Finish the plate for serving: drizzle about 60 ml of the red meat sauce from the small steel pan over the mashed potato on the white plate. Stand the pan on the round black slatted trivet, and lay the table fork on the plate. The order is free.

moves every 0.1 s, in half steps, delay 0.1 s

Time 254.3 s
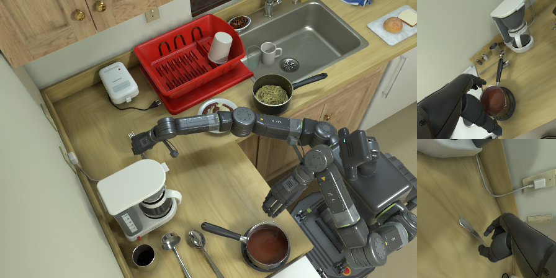C558 R410864462472586543414498449012t515527624i515566625m506544574r490540566l478539560e517835474 L543807376500600501586499551096t515512623i521394624m504394625r487393622l472396602e601797332

R506502499
R505502497
R505502497
hold
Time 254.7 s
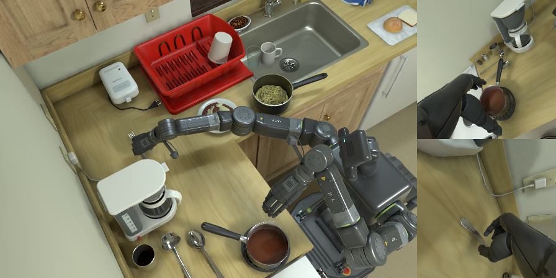C558 R411865461472586543414498449012t515527624i515566625m506544574r490540566l478539560e517835475 L543807376500600501586499551096t515512623i521394624m504394625r487393622l472396602e601797332

R504500500
hold
hold
hold
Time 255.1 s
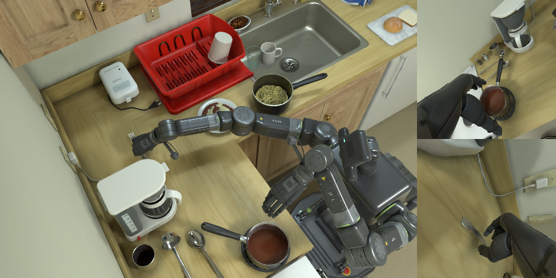C558 R411866461472586543414498449012t515527624i515566625m506544574r490540566l478539560e517835475 L543807376500600501586499551096t515512623i521394624m504394625r487393622l472396602e601797332

R506498499
hold
R503500498
R501502497
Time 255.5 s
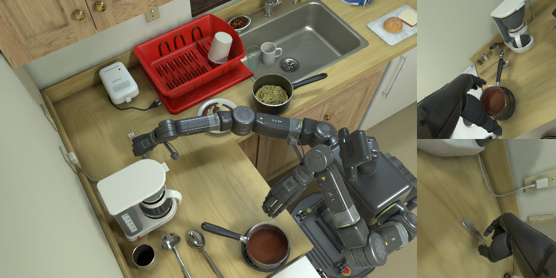C558 R411866461472586543414498449012t515527624i515566625m506544574r490540566l478539560e517836475 L543807376500600501586499551096t515512623i521394624m504394625r487393622l472396602e601797332

R502504496
R503504498
R503502498
R503502498
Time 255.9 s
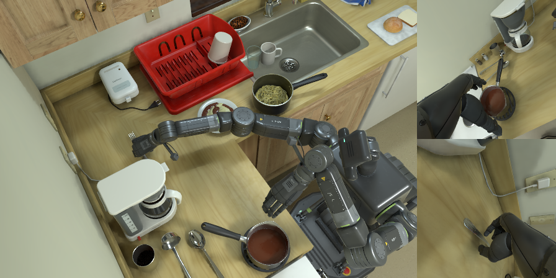C558 R410868461472586543414498449012t515527624i515566625m506544574r490540566l478539560e517836474 L543807376500600501586499551096t515512623i521394624m504394625r487393622l472396602e601797332

hold
hold
R503500501
hold
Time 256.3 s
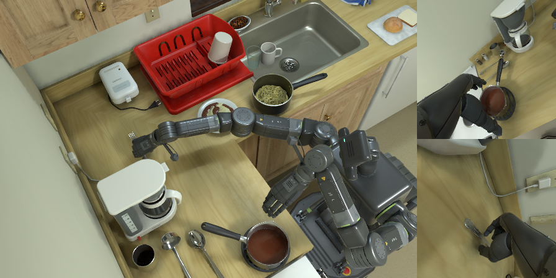C558 R410868460472586543414498449012t515527624i515566625m506544574r490540566l478539560e517836474 L543807376500600501586499551096t515512623i521394624m504394625r487393622l472396602e601797332

R504496500
hold
hold
hold
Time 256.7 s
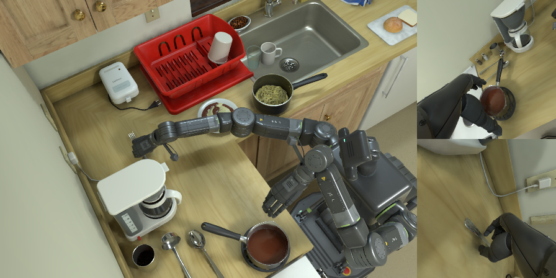C558 R410868460472586543414498449012t515527624i515566625m506544574r490540566l478539560e517836474 L543807376500600501586499551096t515512623i521394624m504394625r487393622l472396602e601797332

hold
hold
Rt501501500i500499500
R504498500t500504499i500496499r500500499
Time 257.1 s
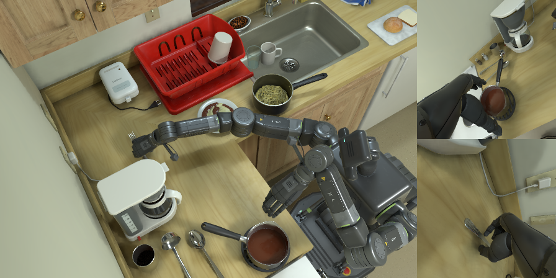C558 R410868461472586543414498449012t515527624i515566625m506544574r490540566l478539560e517836474 L543807376500600501586499551096t515512623i521394624m504394625r487393622l472396602e601797332

Rt501506499i501494499m500500497r500500497l500500498
Rt501507498i501494498l501500497
Rt501505499i501495499m500500497r500500497
Rt500504499i500497499m500500497r500500497l501501497
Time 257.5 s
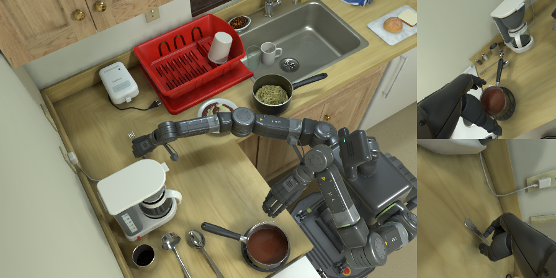C558 R410868461472586543414498449003t516533623i516560624m506544572r490540564l479539557e517837474 L543807376500600501586499551096t515512623i521394624m504394625r487393622l472396602e601797332

Rt500502500m500500497r500500497
Rt500500501i499500500m500500497r500500497l500500498
Rm500500497r500501498l500500498
hold
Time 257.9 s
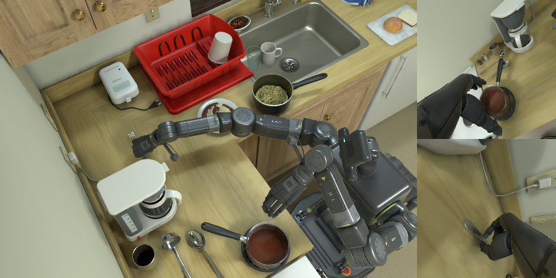C558 R410868461472586543414498449001t515535623i516559624m507544568r490540561l479540555e517837474 L543807376500600501586499551096t515512623i521394624m504394625r487393622l472396602e601797332

Rm500500499l500501500
Rm500500501l500500501
Rt500501500
hold
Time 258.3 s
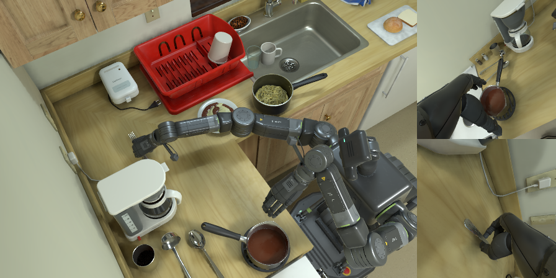C558 R410868461472586543414498449001t515535624i516559624m507544567r490541560l478541554e517837474 L543807376500600501586499551096t515512623i521394624m504394625r487393622l472396602e601797332

Rr500500501
Ri500499500
hold
hold
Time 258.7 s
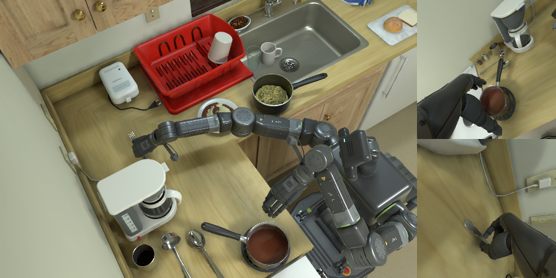C558 R410868461472586543414498449001t515535624i516559624m507544568r490541561l478540555e517837474 L543807376500600501586499551096t515512623i521394624m504394625r487393622l472396602e601797332

hold
hold
hold
hold
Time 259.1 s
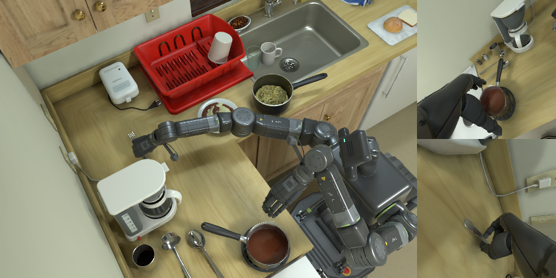C558 R410868461472586543414498449001t515535624i516559624m507544568r490541561l478540555e517837474 L543807376500600501586499551096t515512623i521394624m504394625r487393622l472396602e601797332

hold
hold
hold
hold
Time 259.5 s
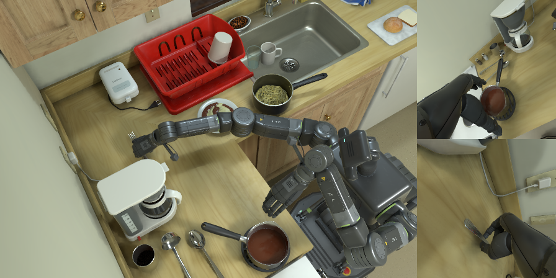C558 R410868461472586543414498449001t515535624i516559624m507544568r490541561l478540555e517837474 L543807376500600501586499551096t515512623i521394624m504394625r487393622l472396602e601797332

hold
hold
hold
hold
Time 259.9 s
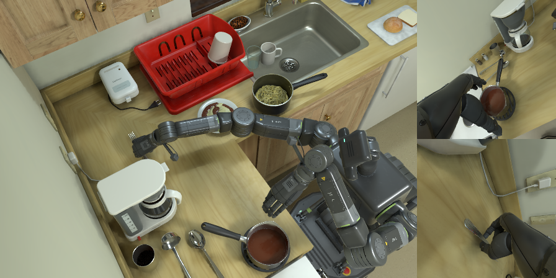C558 R410868461472586543414498449001t515535624i516559624m507544568r490541561l478540555e517837474 L543807376500600501586499551096t515512623i521394624m504394625r487393622l472396602e601797332

hold
hold
R504496500
R504494500
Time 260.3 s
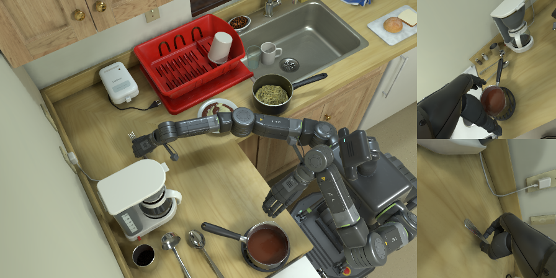C558 R410868461472586543414498449001t515535624i516559624m507544568r490541561l478540555e517837474 L543807376500600501586499551096t515512623i521394624m504394625r487393622l472396602e601797332

R504492500
R504492500i500498500
R504490500
R507488500
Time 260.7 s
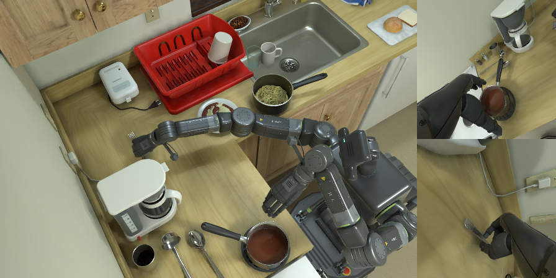C558 R410868461472586543414498449001t515535624i516559624m507544568r490541561l478540555e517836474 L543807376500600501586499551096t515512623i521394624m504394625r487393622l472396602e601797332

R507486500t500502500
R510486501
R513486502i500498500
R514486504t500503499
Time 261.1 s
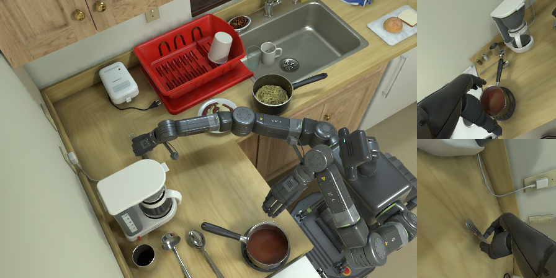C558 R411865461472586543414498449001t515535624i516558625m507544568r490541561l478540555e517835476 L543807376500600501586499551096t515512623i521394624m504394625r487393622l472396602e601797332

R514488504i500497499
R515488503
R515490503i500496499
R514490504t500503499
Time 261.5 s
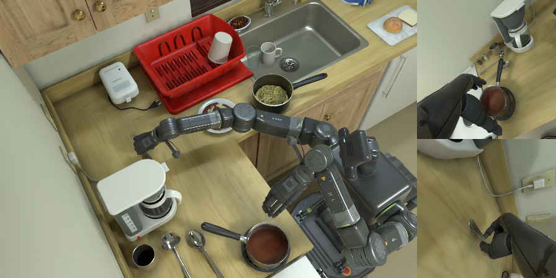C558 R413864462472586543414498449000t515536624i516558625m507544568r490541561l478540555e518835480 L543807376500600501586499551096t515512623i521394624m504394625r487393622l472396602e601797332

R511492503
R510492501r500500499
hold
Rt501504499
